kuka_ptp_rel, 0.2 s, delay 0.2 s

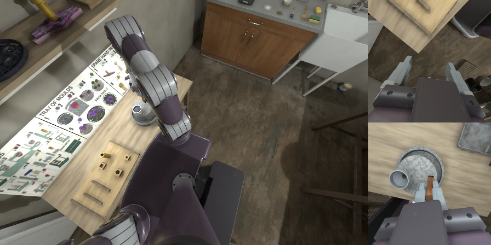R joints 33 26 35 93 27 21 -76, 418 -375 223, 19 7 -98, 33 -94 0, 17. L joints 47 29 32 108 0 11 -109, 277 422 183, 0 0 -100, -88 -47 0, 80. Torso joints 860. Base. Camera -36 -51 910, 14 -33 -93, -92 -39 0

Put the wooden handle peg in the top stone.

R: PTP_REL {A1 -0.04, A2 1.02, A3 0.98, A4 -1.06, A5 1.30, A6 -0.78, A7 -1.58}
R: GRIP(0.1)
